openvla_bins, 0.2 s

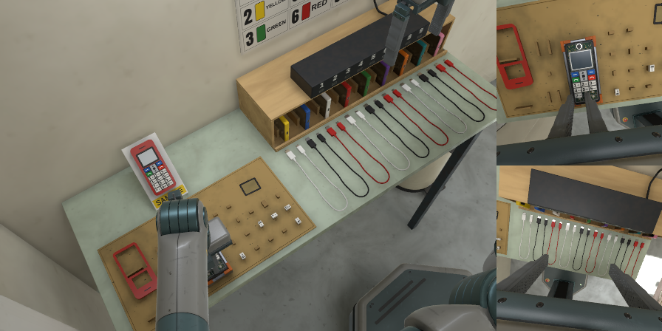R 348 -258 873, 7 53 85, 80 -54 27, 128. L -88 227 885, 7 53 85, 85 -48 23, 22. Base. Camera 904, -7 -53 -85

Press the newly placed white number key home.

128 128 128 128 128 128 255 128 127 127 128 128 128 57 128 128 128
